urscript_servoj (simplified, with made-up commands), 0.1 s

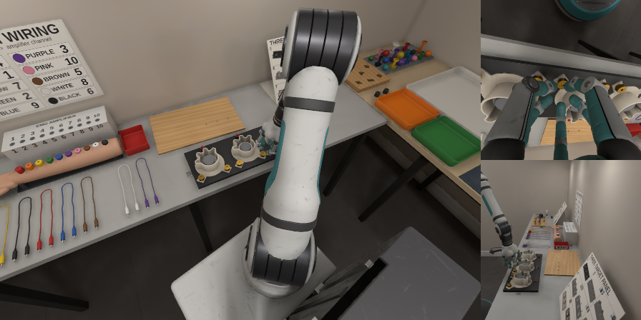R joints 47 30 115 21 37 -101, 424 -315 78, 16 15 -98, 79 58 22, 30, tips 0 -23 146, 22 -7 146, 14 19 146, -13 18 147, -22 -7 147. Torso joints 679. Base. Head -37 54. Camera 0 140 816, 47 -36 -81, -60 -80 0
servoj([0.8284, 0.5259, 2.0015, 0.3744, 0.6433, -1.7674])
rq_move(207)
set_thumb([0.000, -0.023, 0.146])
set_index([0.022, -0.007, 0.146])
set_middle([0.014, 0.019, 0.146])
set_ring([-0.013, 0.018, 0.147])
set_little([-0.022, -0.007, 0.147])
set_torso([0.679])
set_base([0.000, 0.000, 0.0000])
set_head([-0.6433, 0.9348])

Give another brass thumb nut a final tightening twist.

servoj([0.8357, 0.5497, 1.9922, 0.4089, 0.6526, -1.9381])
rq_move(206)
set_index([0.023, -0.007, 0.147])
set_middle([0.014, 0.019, 0.147])
set_ring([-0.014, 0.019, 0.147])
set_little([-0.023, -0.007, 0.147])
set_base([0.000, 0.000, -0.0002])
set_head([-0.6405, 0.9331])
